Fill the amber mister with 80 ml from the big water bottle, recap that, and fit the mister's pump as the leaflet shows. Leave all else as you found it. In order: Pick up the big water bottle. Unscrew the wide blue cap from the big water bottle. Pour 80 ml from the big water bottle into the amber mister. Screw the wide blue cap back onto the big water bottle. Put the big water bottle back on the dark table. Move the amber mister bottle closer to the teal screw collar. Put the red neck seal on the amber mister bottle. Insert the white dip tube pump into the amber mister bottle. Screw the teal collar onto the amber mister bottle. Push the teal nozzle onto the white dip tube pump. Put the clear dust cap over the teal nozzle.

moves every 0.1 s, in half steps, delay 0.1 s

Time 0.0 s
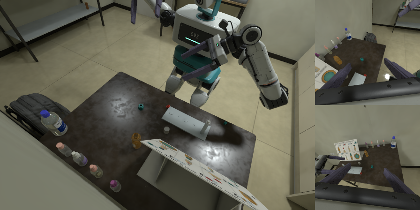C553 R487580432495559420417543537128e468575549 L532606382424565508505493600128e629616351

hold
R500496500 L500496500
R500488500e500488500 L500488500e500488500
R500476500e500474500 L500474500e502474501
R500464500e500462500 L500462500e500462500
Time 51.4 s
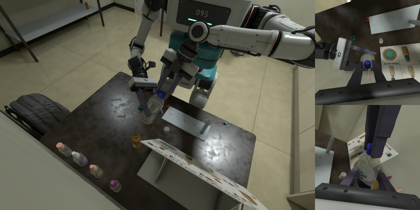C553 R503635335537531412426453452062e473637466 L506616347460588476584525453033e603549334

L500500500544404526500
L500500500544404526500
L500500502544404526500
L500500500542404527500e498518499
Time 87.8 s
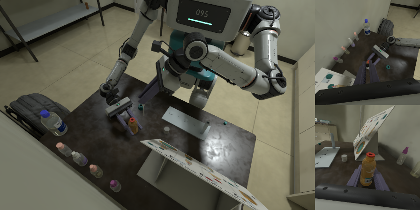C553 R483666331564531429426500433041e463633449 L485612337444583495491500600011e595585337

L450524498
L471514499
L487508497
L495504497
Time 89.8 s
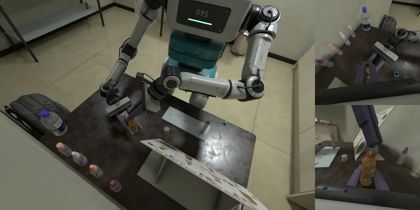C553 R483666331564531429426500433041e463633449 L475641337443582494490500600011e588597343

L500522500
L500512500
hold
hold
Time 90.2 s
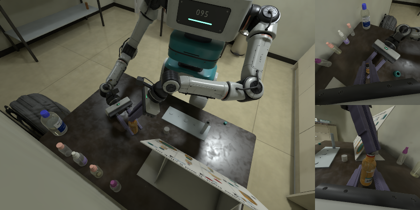C553 R483666331564531429426500433041e463633449 L475645337443582494490500600011e588599344

L500500500500500500515
hold
hold
hold
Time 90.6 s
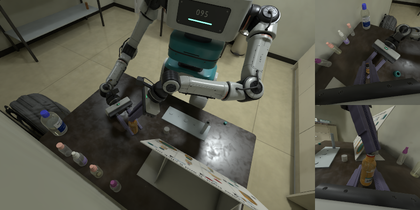C553 R483666331564531429426500433041e463633449 L475645337443582494490500600022e588599344

hold
L500500500
hold
hold
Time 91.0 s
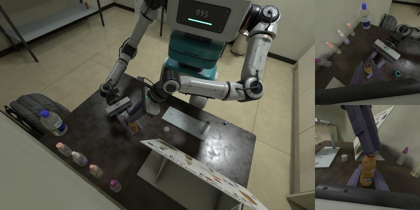C553 R483666331564531429426500433041e463633449 L475645337443582494490500600026e588599344

R500500500500500500523
hold
hold
hold
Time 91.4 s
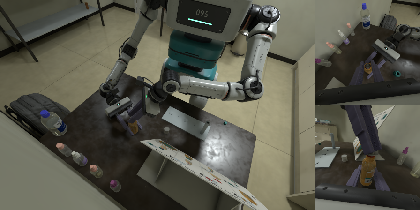C553 R483666331564531429426500433053e463633449 L475645337443582494490500600026e588599344

hold
hold
hold
hold
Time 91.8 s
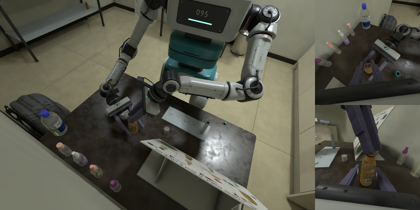C553 R483666331564531429426500433064e463633449 L475645337443582494490500600026e588599344

R489494513
R475490525
R469486534
R468484537500500500488
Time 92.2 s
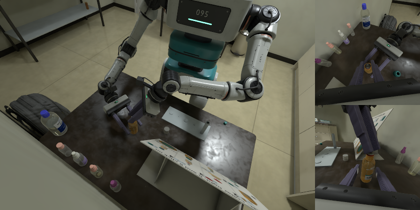C553 R479665334563531429425500433064e461632452 L475645337443582494490500600026e588599344

R467482541
R472480546500498502500
R498480556503488512500e480484544
R520484565506478525500e471476542 L500498500
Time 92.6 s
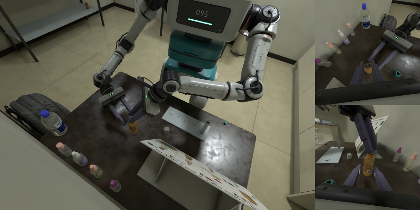C553 R473661344564533430426499432052e457630460 L475645337443582494491500600026e588599344

R527492559510468539500 L504484501
R526500547512460548500 L510468500500500500540
R520504538513458552500 L518458499499500504540
R515504535513458552500 L524464504499498513540
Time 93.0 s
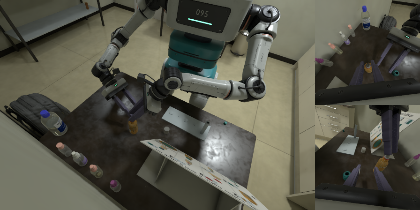C553 R479660356564558450448485416052e449623465 L476640337442581494490500600026e589598343

R513504536513458552500 L534506506495494530540
R511504534513458552500 L537552507493492547540
R510504532513458552500 L524580506493492555519
R510504531513458552500 L507586502491492556500
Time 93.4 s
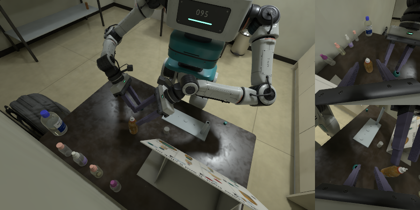C553 R482661364547585476485481403052e440615456 L483644338424564488486501599066e606608345

R510506531515460550500e508496432 L496578501491492548500
R507506529514462548500 L494564500493494537500e516568581
R506506525511466543500 L492544500496496524500e500546558
R505508519509472535500e506490451 L496528499497496513500e496526534
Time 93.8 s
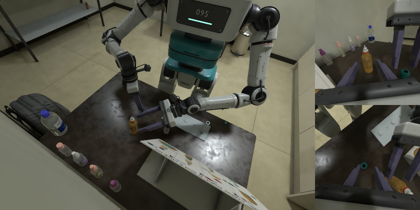C553 R484662370516599495520491402052e441613441 L483660338408536482481500598071e618626363

R505508511506480523500e499486465 L498512499500498506500e497514519
R501508506503490514500e497486478 L500508500500500502500e499508513
R501504504501496506500e495488489 Le499502504
R500502502502498501500e494490493
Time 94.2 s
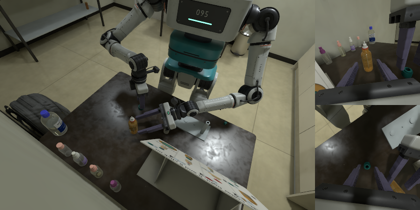C553 R484664373500600499532499405052e441611433 L482662338407531481480500598071e617629368

Re495494497
hold
hold
hold
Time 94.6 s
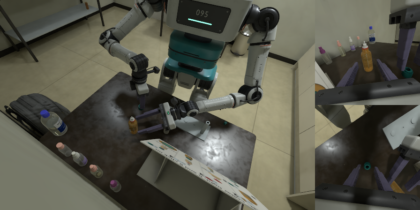C553 R484664373500600500533500406052e441610432 L482662338407531481480500598071e617630368

hold
R500516500 L480506495
R500532502 L463512491500498502500
R500536502498498500500 L452514489e448504507
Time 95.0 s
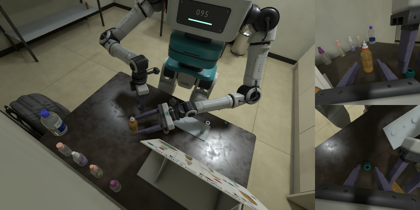C553 R484666373500600500533500406052e441610433 L479663337407531481480500598071e615630367

R500530500 L454514489498500500500e447500503
R500524500 L463510491e458496498
R500520500 L476508494
R500512500 L489506497
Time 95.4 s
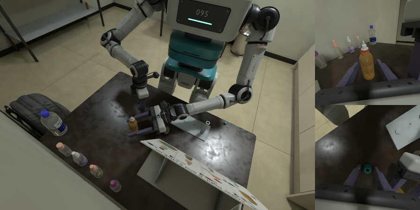C553 R484672373500600500534500406052e441612435 L470666335407530481480500598071e605629367

hold
hold
R500498500500500500474 L500498500500500500464
hold
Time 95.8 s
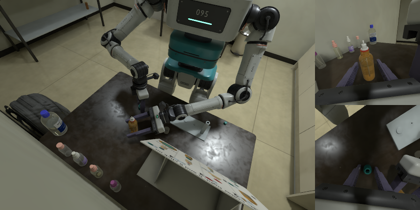C553 R484673373500600500534500406052e442612435 L469666335407531480480500598071e603629367

hold
hold
hold
hold
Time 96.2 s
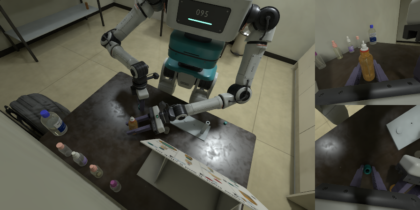C553 R484673373500600500534500406030e442612435 L469666335407531481480500598040e603629367

hold
hold
R500482498
R499460494500494500500
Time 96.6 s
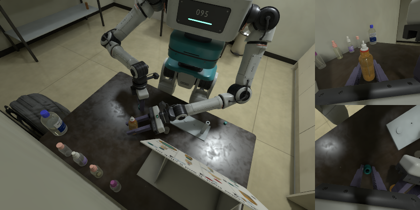C553 R484673373500600500534500406029e442612435 L469666335407531481480500598040e603629367

R496438474500476500500
R493424456502456500500e493456446
R493418440502442500500e491436432
R491418432500432500500e491420430
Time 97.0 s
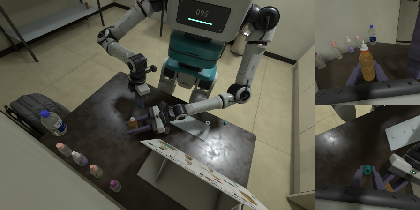C553 R483658366500600500555500416029e440606428 L469666335407531480480500598040e603629367

R491422430500428500500e498426435
R490428428500428500500e506430441
R489436422498428500500e516432440
R487444415498430500500
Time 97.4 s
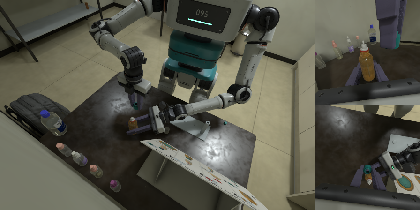C553 R481642350500600500590500457029e440590414 L469666335407531480480500598040e603629367

R487470417498438500500
R487494425498448500500
R491510449498466500500
R495516470498482500500
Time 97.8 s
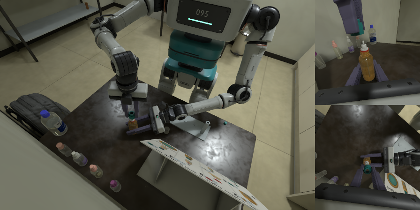C553 R478636334501600501600499498029e446580402 L469666335407531480480500598040e603629367

R497512486498490500500
R499506494
R500504498
hold
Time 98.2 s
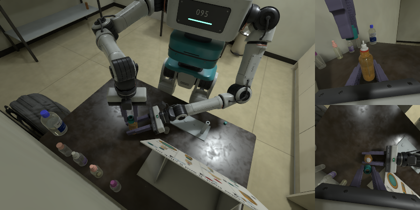C553 R477638331500600500600500505029e449580400 L469666335407531480480500598040e603629367

hold
hold
hold
R498502515
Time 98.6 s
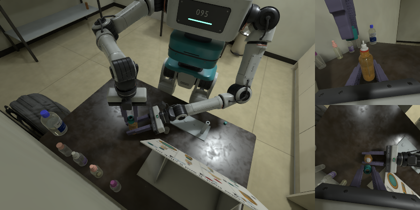C553 R477638331500600500600500505029e449580400 L469666335407531481480500598040e603629367

R497504530
R499504529
R500506523
R499518513
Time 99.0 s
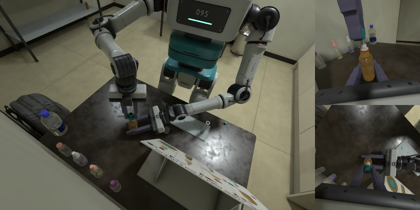C553 R477639336500600499600500505029e445582403 L469666335407531481480500598040e603629367

R499530504
R500530500
R502526500500498500500
R502520500
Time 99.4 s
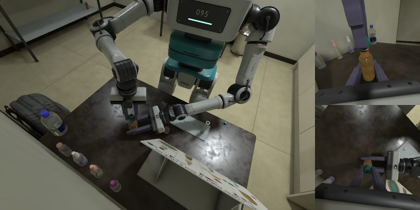C553 R477645337500600500600500505029e445584405 L469666335407531481480500598040e603629367

R500518500
hold
hold
R500504500
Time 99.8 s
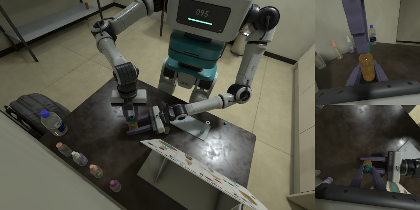C553 R477647337500600500600500505029e445585405 L469666335407531481480500598040e603629367

R500506500
hold
R500508500
hold
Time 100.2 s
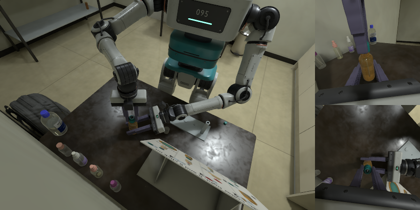C553 R477648337500600500600500505029e445585405 L469666335407531481480500598040e603629367

hold
hold
hold
hold
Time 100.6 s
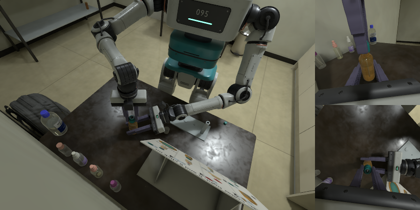C553 R477648337500600500600500505029e445585405 L469666335407531481480500598040e603629367

R500508498
R497508497
R500502500
R500500502
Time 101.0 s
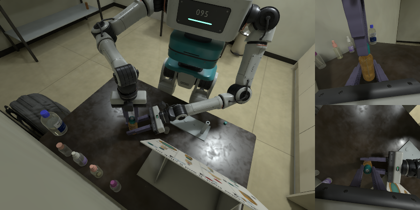C553 R477649337501600500600499505029e445586405 L469666335407531481480500598040e603629367

R500504502
R500508500
R500510500
R500512500
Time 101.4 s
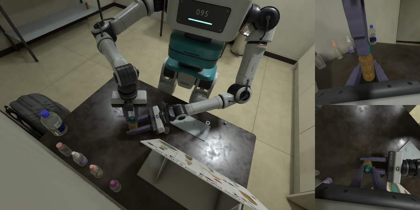C553 R477649337500600500600500505029e445586405 L469666335407530481480500598040e603629367

hold
R499512502
R499510502
R499510502502500500500
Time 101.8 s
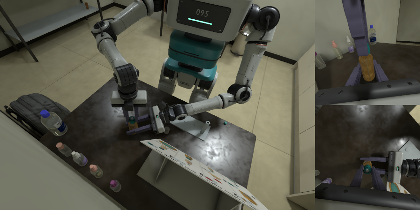C553 R477649337500600500600500505029e445586405 L469666335407530480480500598040e603629367

hold
R500500500500500500500
hold
hold
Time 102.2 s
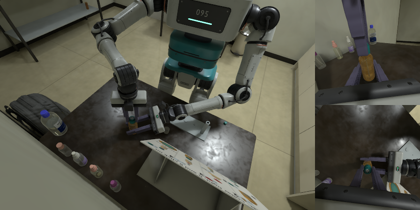C553 R477649337501600500600499505029e445586405 L469666335407531481480500598040e603629367

hold
hold
R500502500
R500502500500508500500
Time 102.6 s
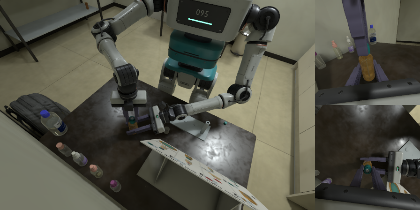C553 R477649337501600500600499505029e445586405 L469666335407531481480500598040e603629367

R500504500500544500500
R500504500500582500500
R500504500500602500500
R500504500500606500500
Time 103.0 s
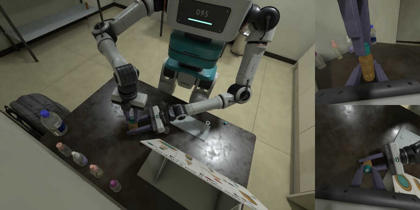C553 R477649337500600500594500465029e445587405 L469666335407530481480500598040e603629367

R498504500500606500500
R498504500500606498500
R498504500501606498500e507520502
R498504500502606500500
